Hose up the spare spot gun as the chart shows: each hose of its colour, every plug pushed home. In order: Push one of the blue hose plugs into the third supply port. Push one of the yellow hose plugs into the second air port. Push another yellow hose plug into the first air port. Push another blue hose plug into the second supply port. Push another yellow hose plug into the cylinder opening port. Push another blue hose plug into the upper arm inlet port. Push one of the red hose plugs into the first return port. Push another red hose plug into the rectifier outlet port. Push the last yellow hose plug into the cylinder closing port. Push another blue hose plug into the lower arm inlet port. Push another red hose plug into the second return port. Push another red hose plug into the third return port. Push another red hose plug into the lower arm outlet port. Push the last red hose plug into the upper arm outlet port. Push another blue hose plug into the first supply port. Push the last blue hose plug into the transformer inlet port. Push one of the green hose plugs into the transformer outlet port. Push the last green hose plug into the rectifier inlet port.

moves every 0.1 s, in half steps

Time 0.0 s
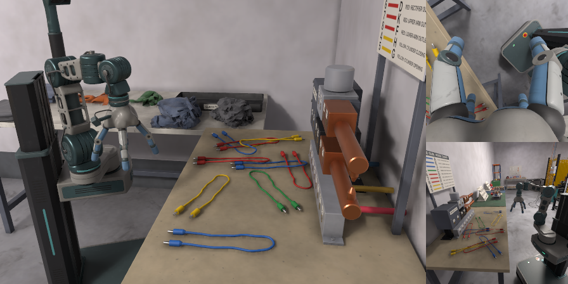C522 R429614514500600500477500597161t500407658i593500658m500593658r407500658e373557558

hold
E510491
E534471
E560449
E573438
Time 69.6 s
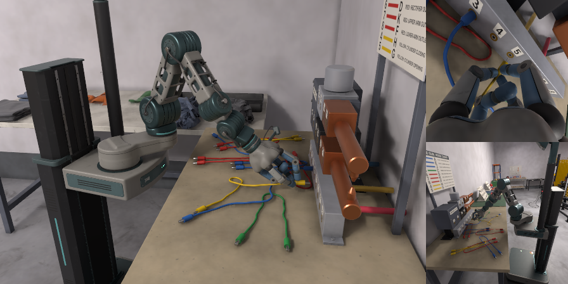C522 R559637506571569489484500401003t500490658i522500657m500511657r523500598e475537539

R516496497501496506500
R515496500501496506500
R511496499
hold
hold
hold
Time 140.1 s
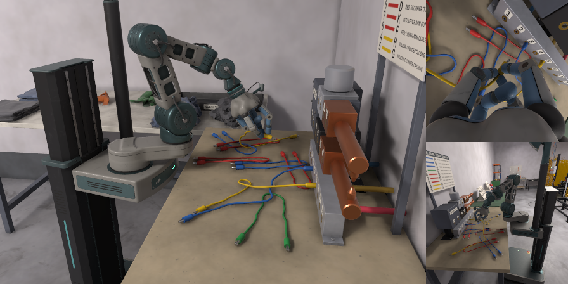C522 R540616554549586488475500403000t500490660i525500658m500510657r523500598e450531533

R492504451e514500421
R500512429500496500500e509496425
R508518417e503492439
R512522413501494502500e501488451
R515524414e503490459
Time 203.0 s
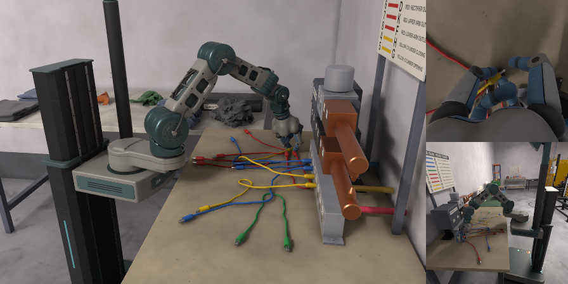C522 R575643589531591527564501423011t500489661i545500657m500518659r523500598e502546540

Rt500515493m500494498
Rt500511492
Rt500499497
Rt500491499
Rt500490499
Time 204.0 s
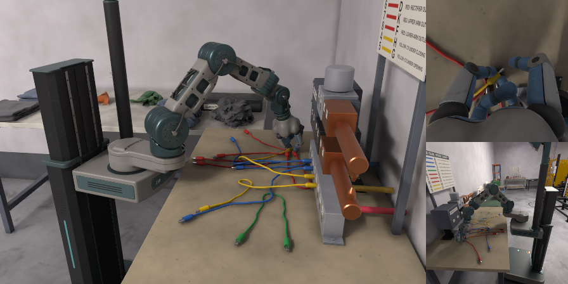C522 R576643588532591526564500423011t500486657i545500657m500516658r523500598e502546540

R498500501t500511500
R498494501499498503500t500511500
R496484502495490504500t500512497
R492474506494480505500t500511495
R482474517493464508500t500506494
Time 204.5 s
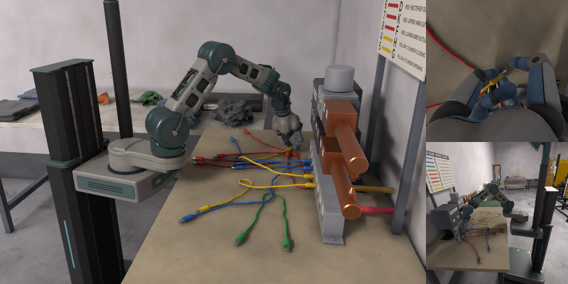C522 R574640589528592526569500428009t500494660i545500657m500522661r523500598e501546540

R471482527489450510500t500494499
R463490530486442509500t500489500
R457496531485438507500t500493501
R453498526487438506500
R450500521487440506500t500503500
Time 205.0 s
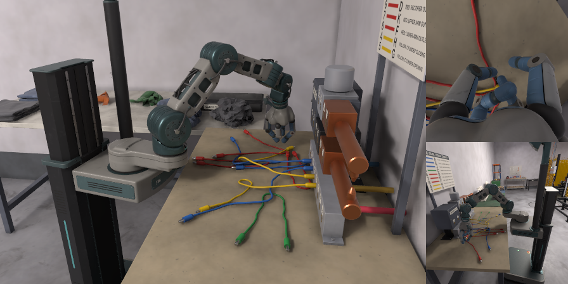C522 R564638596508597524596499472006t500488657i545500657m500513657r523500598e503547544

R448502516486440502500
R446506512485440500500
R446508507487440500500
R446510503488438499500
R451512499488444497500
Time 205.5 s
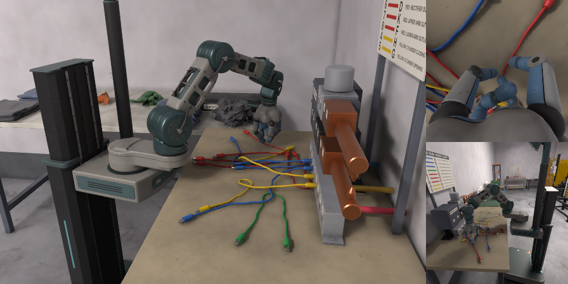C522 R551639599498599514597499522004t500490658i545500657m500513657r523500598e500546548

R457516498489452496500
R469516499492466497500
R481512498496480500500
R490506498498490501500
hold
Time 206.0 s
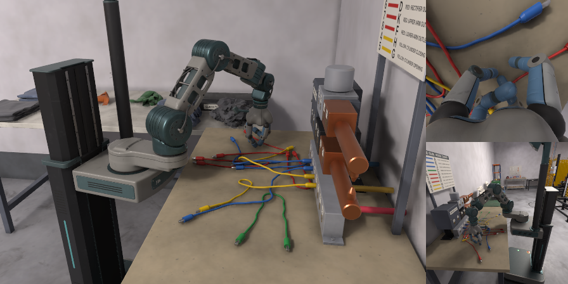C522 R542643598496600506584500554004t500490658i545500657m500513657r523500598e497545550

hold
Rt500496500
Rt500488500m500507500
Rm500508500
Rm500508500
Rm500505500
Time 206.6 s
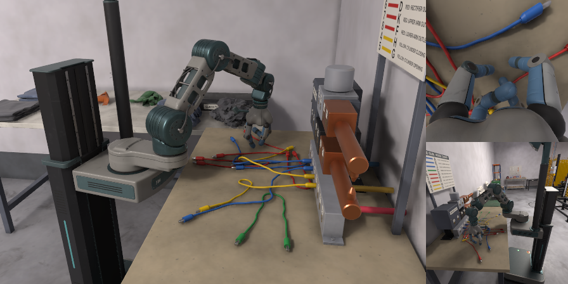C522 R542643598496600506584500554020t500480658i545500657m500518657r523500598e497545550

hold
hold
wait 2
R500494500
R502486499500502500500
R508476498502508499500
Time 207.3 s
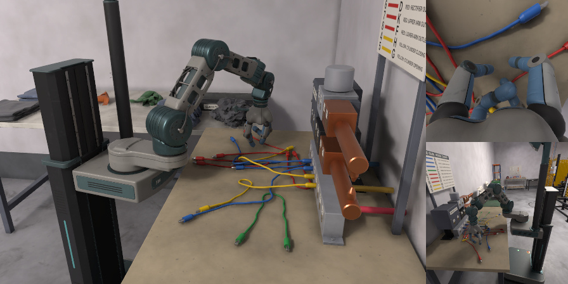C522 R542641598496600506585500553025t500478658i545500657m500522657r523500598e497545550

R516472497503520501500
R529474491508540503500
R542480487511558506500e516506473
R554486484515574504500
R560492481519582502500
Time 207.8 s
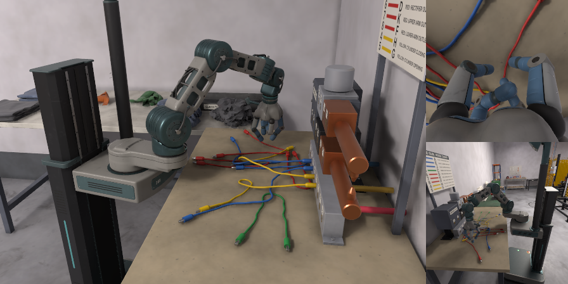C522 R553635595500599517600499506025t500478658i545500657m500522657r523500598e499545545

R560494483519584498500
R560498481518584496500
R558504482519584493500
R555508481517582490500
R550508483515576489500
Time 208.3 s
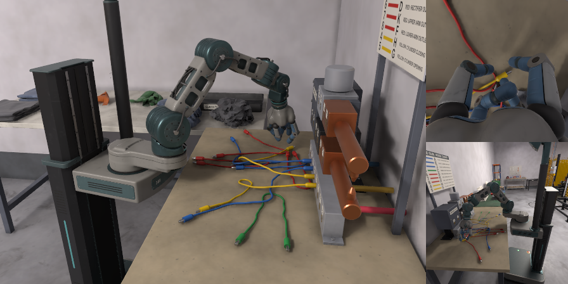C522 R569636591522594525576500435025t500478658i545500657m500522657r523500598e500543540

R542508487512566488500
R531508490507550490500
R519506493503532492500
R508504498500514496500
hold
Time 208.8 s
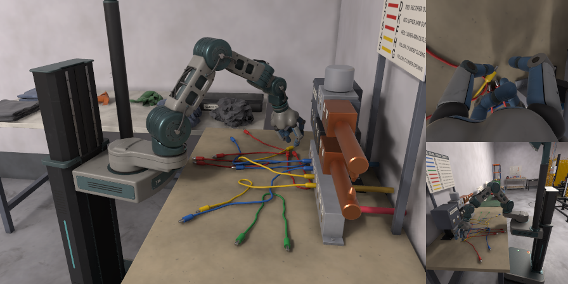C522 R576637589535591520551500414025t500478658i545500657m500522657r523500598e499543542

R500500500
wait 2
R500508500500498500500
R499516503502496499500
R499524503502492499500
R499526503500492500500
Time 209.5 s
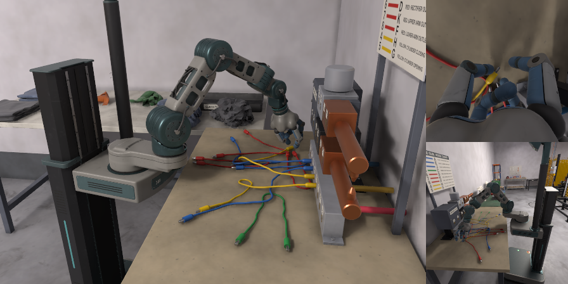C522 R576639589535591522553500415025t500478658i545500657m500522657r523500598e500544542

R497524499
R494516496
R490506493
R490502493
Rt500499500
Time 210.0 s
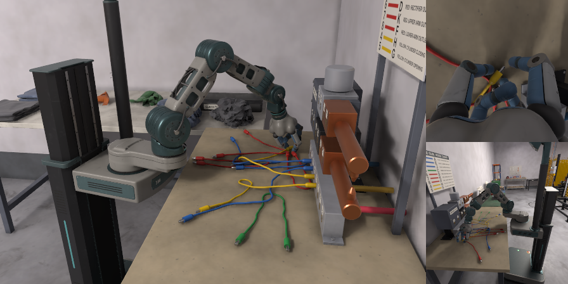C522 R574644588534591522555500416025t500478658i545500657m500522657r523500598e500545542

R499502498
Rt500498500
hold
Rt500498500m500501501
Rt500511501m500492500
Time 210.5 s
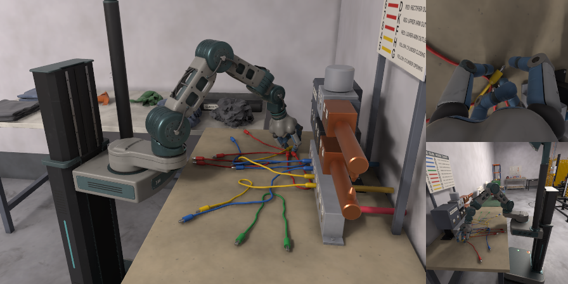C522 R574644588534591522555500416025t500477657i545500657m500521657r523500598e500545542

hold
Rt500510501m500493500
R501504497500500500500
Rt500502500m500496499
Rm500495498
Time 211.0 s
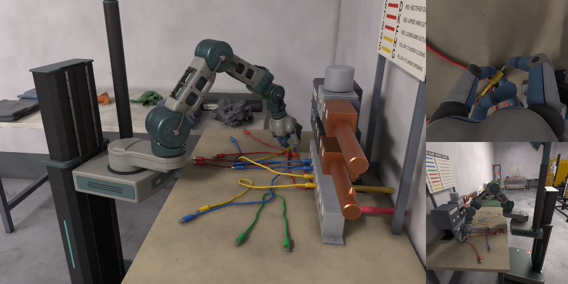C522 R573643588534591523555500417013t500486660i545500657m500517659r523500598e500544542

hold
hold
hold
hold
R504500498
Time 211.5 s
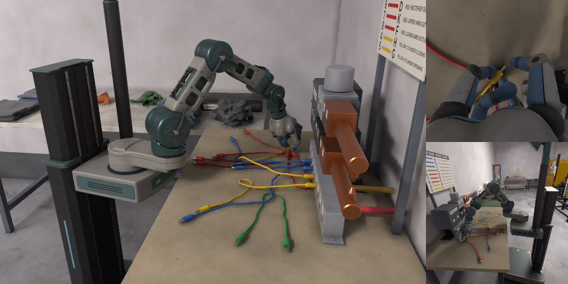C522 R573643588534591523555500417013t500485660i545500657m500517659r523500598e500544542

R504494498
R502486499
R500476500
R500478500
R502484499
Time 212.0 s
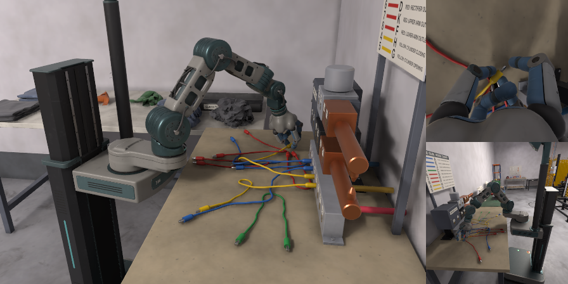C522 R574639588534591523555500417013t500485660i545500657m500517659r523500598e498543541

R500492500
Rm501496498
Rm501496498
hold
hold
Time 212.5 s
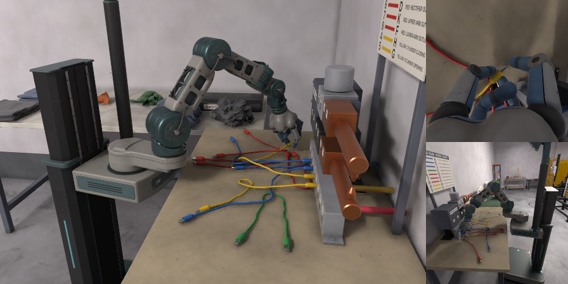C522 R574638588534591523555500417013t500485660i545500657m500516658r523500598e498543541

hold
R497500504498490501500
R493498508497480504500
R486498513494464507500
R480498518492450511500
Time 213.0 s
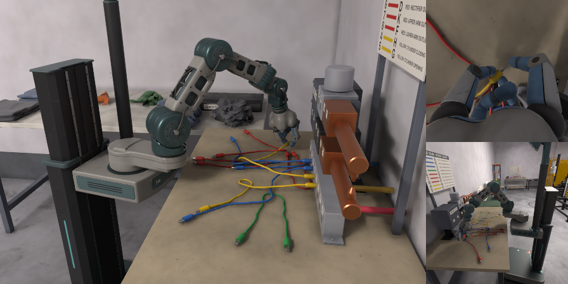C522 R571638590526593525570500429013t500485660i545500657m500516658r523500598e499543541

R477498522489442510500
R474498525486440509500e520522510
R466498522486440509500e517518512
R462500518488442508500
R457502518489444505500
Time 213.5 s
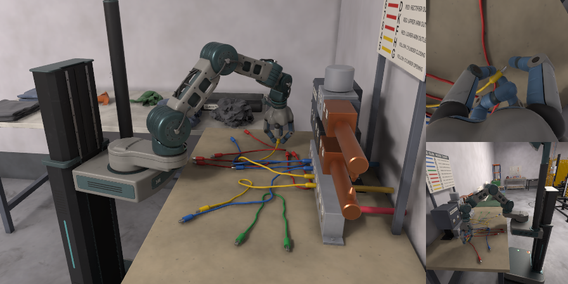C522 R563638595507597524596500471013t500485660i545500657m500516658r523500598e503547543

R454502515488446503500
R450502512487446501500
R451504508487446500500
R452508505488448499500
R452510500490452498500
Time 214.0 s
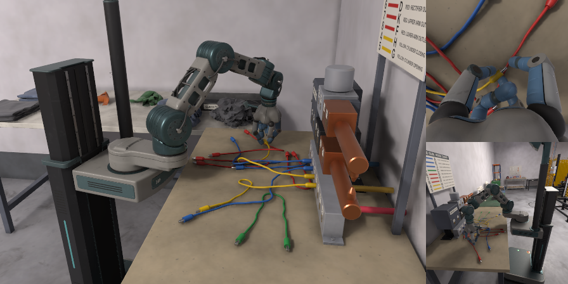C522 R549640598497599513597500525013t500485660i545500657m500516658r523500598e501546548

R458512500490458498500
R465512501490464498500
R476512500493476499500
R487510500497486499500
hold
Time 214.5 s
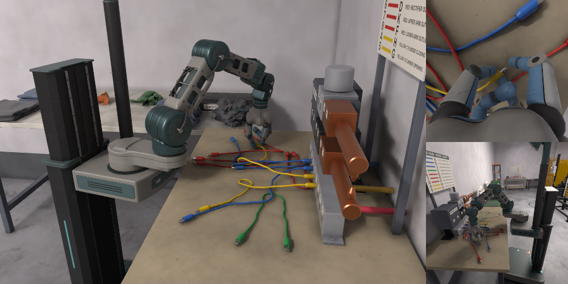C522 R542643598496600506588500548013t500485660i545500657m500516658r523500598e497545550

hold
hold
hold
hold
Rt500489498m500507500
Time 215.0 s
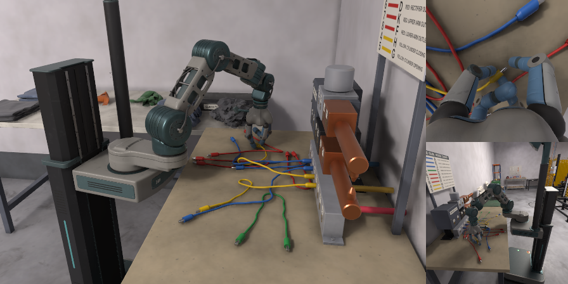C522 R542643598496600506588500548013t500485660i545500657m500516658r523500598e497545550

hold
R500500500499500498500t500489498m500508500
Rt500493499m500504500
Rt500499500m500500499
Rt500503500m500498500
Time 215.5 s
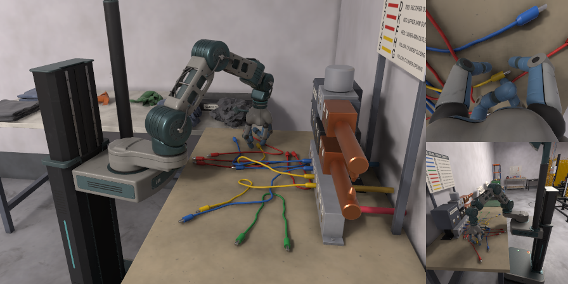C522 R542643598497600506588500548032t500472658i545500657m500523658r523500598e497545550

Rt500505500
Rm500499500
hold
hold
hold
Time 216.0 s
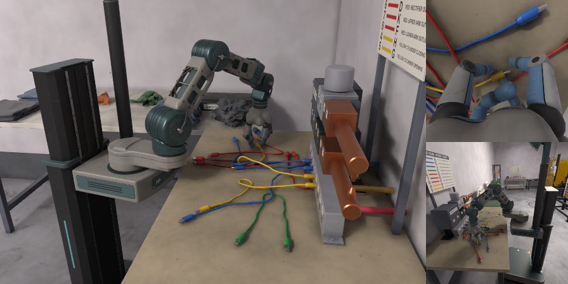C522 R542643598497600506588500548026t500477658i545500657m500522658r523500598e497545550

R499488498
R498474496
R494456483500506500500
R488444464500512500500t500501500
R473442438500522500500
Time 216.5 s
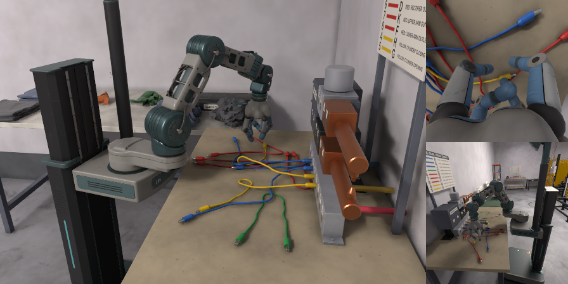C522 R541634594498600506590499544026t500477658i545500657m500522658r523500598e493541545

R462448414501532502500
R451458395499538503500
R448468383499542503500
R444480380498544501500
R443490379498544501500
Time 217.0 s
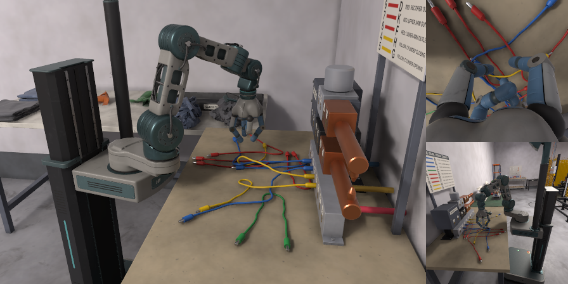C522 R527624563500600507600499506025t500478658i545500657m500522658r523500598e475531523

R443498379499544503500
R445500378499544503500
R445500378501544502500
R443500379501546502500
R443500379503546501500
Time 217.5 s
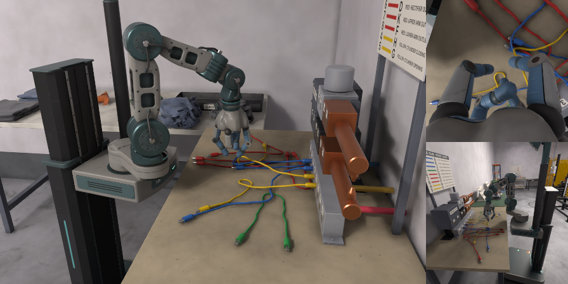C522 R512624531503600508594500465025t500478658i545500657m500522658r523500598e452528505

R443500379504544498500
R443500377505544497500e410502467
R443502377507546497500
R443508379506544495500
R446514384506542495500
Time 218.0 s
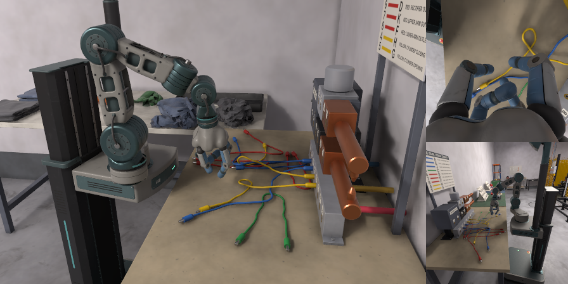C522 R497625498511599511572500431025t500478658i545500657m500522658r523500598e428528498

R451520395506540495500e460498494
R458528409505534496500
R471538438500522496500
R485542467499512498500
R494534487e512502483
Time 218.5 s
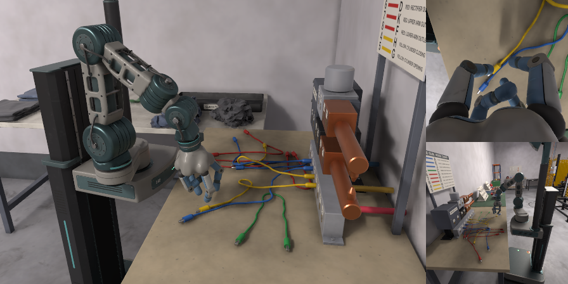C522 R489634481517598512555501416025t500478658i545500657m500522658r523500598e424528496

R497524495
hold
hold
R501500502
hold
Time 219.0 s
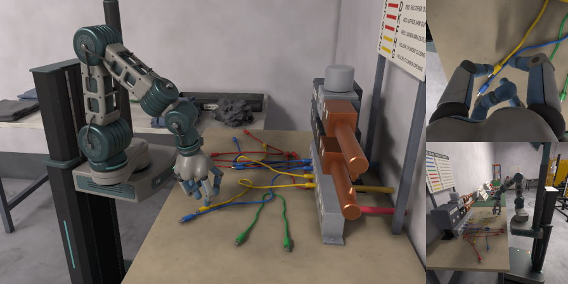C522 R489636481517598511555500416025t500478658i545500657m500522658r523500598e425528494

hold
R503506501500502500500
R503512501
R504520503498502501500
R505526502498502501500
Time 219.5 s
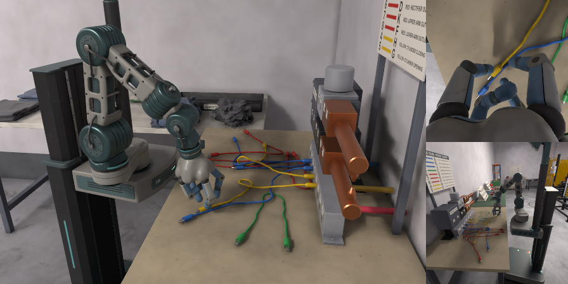C522 R490639481517598510554500416025t500478658i545500657m500522658r523500598e427528494

R504526503500502500500e516506488
R504524503500502500500e512508488
R501516502
R503510501
hold
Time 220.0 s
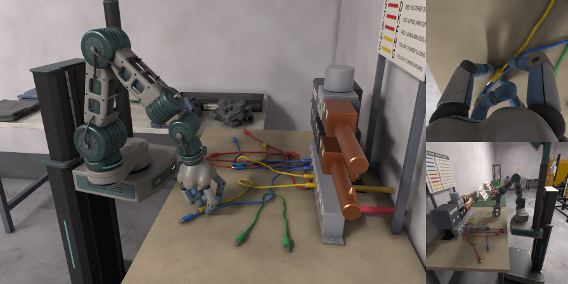C522 R490644482516598510553500415025t500478658i545500657m500522658r523500598e431530492

Rm500501500
R500504500
Rm500502500
Rt500499500
Rt500511501m500492500
hold
Rt500510501
hold
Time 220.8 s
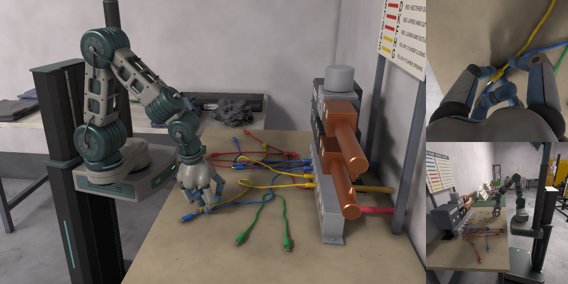C522 R490643482516598511553501415013t500485660i545500657m500518658r523500598e430530492

Rm500497499
hold
hold
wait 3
R503502496
R503496496
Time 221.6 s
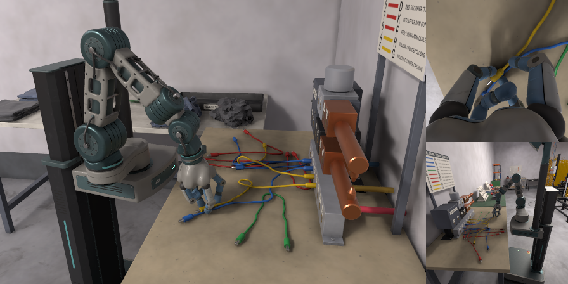C522 R490643482516598511553501415013t500486660i545500657m500518659r523500598e430530492

R501484497m500496499
R497476499
R498478501
R500484500m500495499
hold
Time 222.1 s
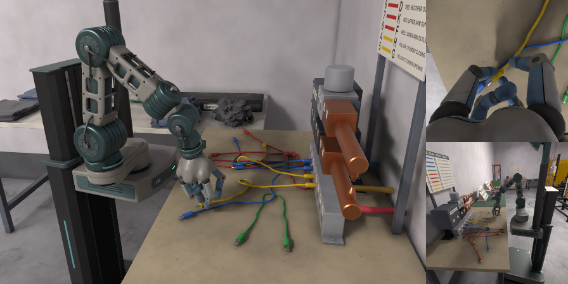C522 R490638482517598510553500415012t500487660i545500657m500517659r523500598e427529493

R500496500
hold
hold
hold
R505500496500490500500
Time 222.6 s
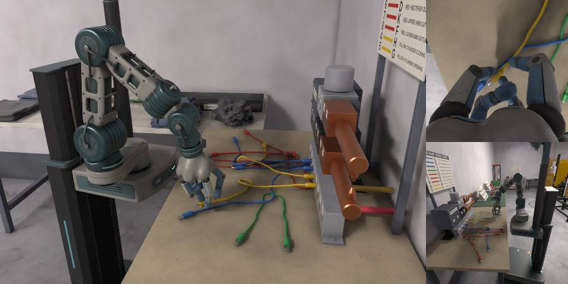C522 R490638482517598510553500415012t500487660i545500657m500517660r523500598e427529493

R508500489502478499500
R514500482502462499500
R518500476501448497500
R524500476503440496500
R524502476504436498500
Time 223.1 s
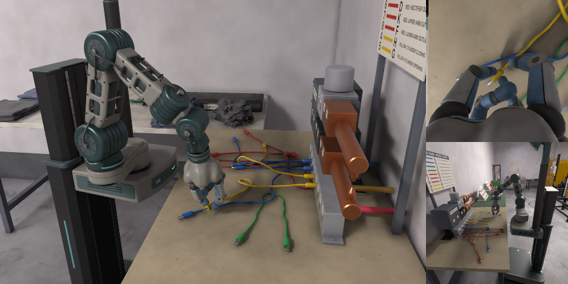C522 R495638477512598518584500446012t500487660i545500657m500517660r523500598e433531488

R527504478502434499500
R532504483502434499500
R536504488504434498500
R537506489504434500500e554528475
R537508494503436501500e554532479
